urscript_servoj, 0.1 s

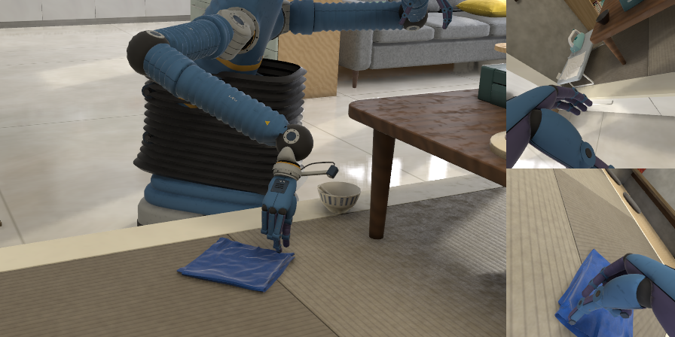R joints 81 96 -69 84 57 -70 95, 551 -1009 38, 1 0 -100, -7 -100 0, 15, tips 16 18 145, 15 60 142, 6 36 80, -9 32 71. L joints 120 21 -58 114 62 -116 76, 704 -28 426, 0 0 -100, -100 0 0, 116, tips 15 27 139, 23 -111 142, 6 -111 142, -10 -112 137. Torso joints 9. Camera 994 -2519 749, -31 90 -32, 94 33 2
servoj([1.4080, 1.6827, -1.2114, 1.4607, 0.9990, -1.2163, 1.6551]) # right
rq_move(223) # right
set_thumb([0.016, 0.018, 0.145]) # right
set_index([0.015, 0.060, 0.142]) # right
set_middle([0.006, 0.036, 0.080]) # right
set_ring([-0.009, 0.032, 0.071]) # right
servoj([2.1023, 0.3716, -1.0083, 1.9819, 1.0836, -2.0272, 1.3235]) # left
rq_move(0) # left
set_thumb([0.015, 0.027, 0.139]) # left
set_index([0.023, -0.111, 0.142]) # left
set_middle([0.006, -0.111, 0.142]) # left
set_ring([-0.010, -0.112, 0.137]) # left
set_torso([0.009])

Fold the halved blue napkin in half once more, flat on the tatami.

servoj([1.4109, 1.6584, -1.1982, 1.4388, 0.9883, -1.2569, 1.6708]) # right
rq_move(231) # right
set_thumb([0.015, 0.022, 0.145]) # right
set_index([0.015, 0.060, 0.141]) # right
set_middle([0.006, 0.035, 0.080]) # right
set_ring([-0.009, 0.032, 0.070]) # right
